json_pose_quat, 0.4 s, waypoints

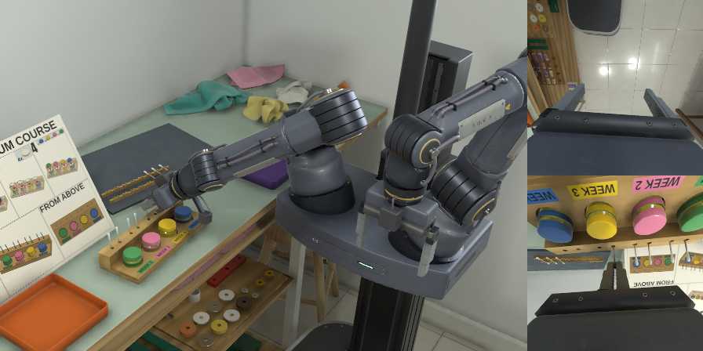R 393 -409 90, 12 -75 -65, 99 16 0, 4. L 396 205 263, 0 0 -100, 0 100 0, 110. Base. Camera 1292 570 977, -69 -50 -52, -61 79 5
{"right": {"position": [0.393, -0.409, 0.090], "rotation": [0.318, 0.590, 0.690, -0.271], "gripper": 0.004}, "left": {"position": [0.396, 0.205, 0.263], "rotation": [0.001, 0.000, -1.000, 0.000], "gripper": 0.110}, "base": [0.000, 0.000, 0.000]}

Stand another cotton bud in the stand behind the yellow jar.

{"right": {"position": [0.393, -0.409, 0.088], "rotation": [0.320, 0.590, 0.690, -0.272], "gripper": 0.019}, "left": {"position": [0.396, 0.204, 0.264], "rotation": [0.000, 0.000, -1.000, 0.000]}}
